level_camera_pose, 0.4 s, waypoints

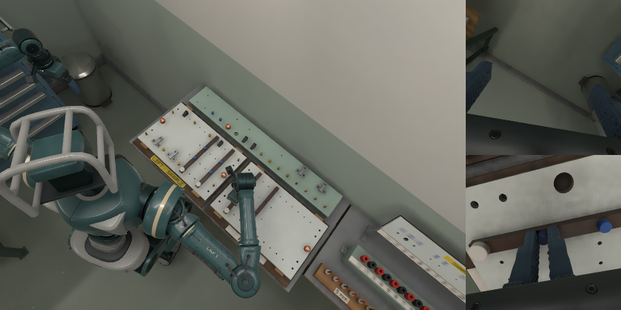R 115 1033 262, 1 100 1, 67 -1 75, 12. L -581 853 636, 0 100 0, -94 0 34, 110. Base. Camera 1047, 8 91 40, 100 -9 0
R529758315501600501567499575012 L355713409500600500406500534110 B500500500

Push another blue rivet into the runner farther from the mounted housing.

R529758315500600501567499575027
